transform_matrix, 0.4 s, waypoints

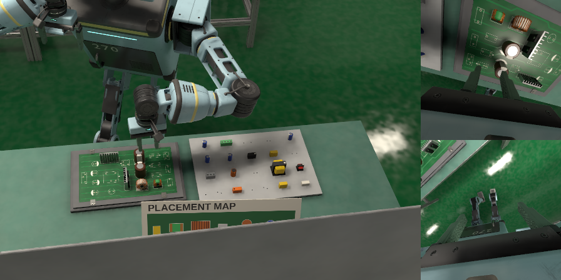R 270 -130 1149, 0 0 -100, 0 -100 0, 110. L 461 198 950, 0 0 -100, 44 -90 0, 42. Base. Camera 1500 529 2267, -64 -8 -76, -19 98 6
right matrix: 1.000 0.000 0.001 0.270 0.000 -1.000 0.001 -0.130 0.001 -0.001 -1.000 1.149; gripper: 0.110
left matrix: 0.900 0.435 0.000 0.461 0.435 -0.900 0.000 0.198 0.000 0.001 -1.000 0.950; gripper: 0.042
base: 0.000 0.000 0.000

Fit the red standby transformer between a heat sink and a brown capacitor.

right matrix: 1.000 0.001 0.001 0.269 0.001 -1.000 0.001 -0.129 0.001 -0.001 -1.000 1.149
left matrix: 0.648 0.762 -0.003 0.436 0.762 -0.648 0.000 0.340 -0.001 -0.002 -1.000 0.950
